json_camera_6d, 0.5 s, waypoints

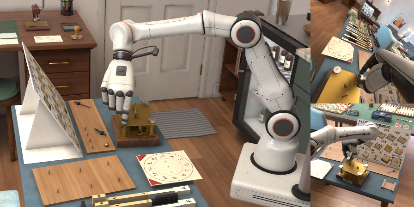R -103 48 1687, -5 91 42, -4 42 -91, 9, tips 22 44 176, 22 85 178, 10 63 89, -14 60 79, -31 59 72. Base. Camera 913, 7 -89 -45
{"arm": {"position": [-0.103, 0.048, 1.687], "rotation": [0.998, 0.061, -0.013, -0.037, 0.419, -0.907], "gripper": 0.009, "thumb": [0.022, 0.044, 0.176], "index": [0.022, 0.085, 0.178], "middle": [0.010, 0.063, 0.089], "ring": [-0.014, 0.060, 0.079], "little": [-0.031, 0.059, 0.072]}, "base": [0.000, 0.000, 0.000]}

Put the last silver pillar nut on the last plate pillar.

{"arm": {"position": [-0.103, 0.047, 1.687], "rotation": [0.882, 0.261, -0.392, -0.465, 0.343, -0.817], "gripper": 0.000, "thumb": [0.022, 0.052, 0.174], "index": [0.023, 0.076, 0.175], "middle": [0.010, 0.063, 0.089], "ring": [-0.014, 0.060, 0.079], "little": [-0.030, 0.059, 0.073]}, "base": [0.000, 0.000, 0.000]}
